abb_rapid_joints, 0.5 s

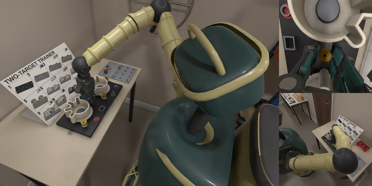R joints 134 30 51 119 -61 -62 -20, 611 -61 77, 0 0 -100, 100 -1 0, 30. Torso joints 420. Base. Camera 101 324 737, 31 -64 -70, -85 -51 9
MoveAbsJ [133.7,29.8,50.7,119.0,-61.0,-62.4,-20.5], vmax, fine, tool0;
g_MoveTo 30.2;
Set_torso [420.3];
Set_base [0.0,0.0,0.0];

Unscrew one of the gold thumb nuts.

MoveAbsJ [141.1,23.4,41.2,118.8,-52.2,-54.5,30.1], vmax, fine, tool0;
Set_base [0.1,0.0,0.0];
